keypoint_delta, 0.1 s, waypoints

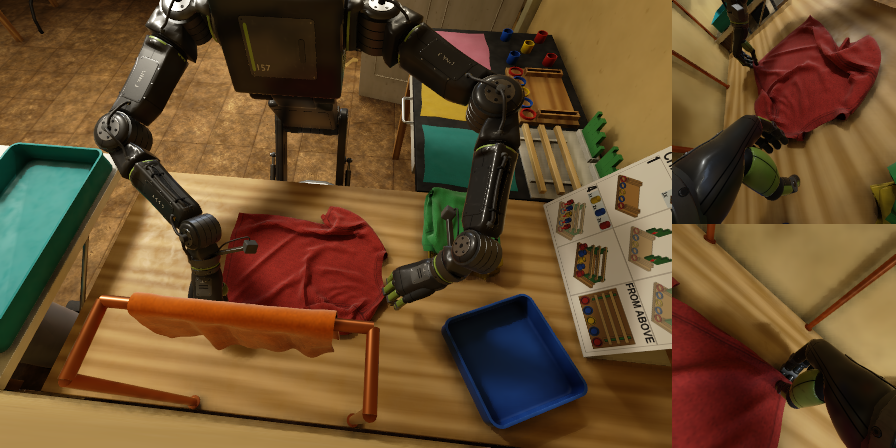R -264 797 239, 1 100 -1, -2 -1 -100, 0, tips 15 43 123, 19 58 126, 3 56 125, -12 51 122, -28 53 110. L 169 735 270, 14 99 1, 99 -14 8, 49, tips 15 -15 124, 21 -79 125, 4 -79 125, -13 -80 122, -28 -82 110. Base. Camera 812, 0 86 52, 100 0 0

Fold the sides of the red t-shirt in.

R499506500497500500498501500t503525488i501482493m501492497r500500500l500502500 L494498497504499505496501499t501499500i500500500r500501500l500500500 B500500500
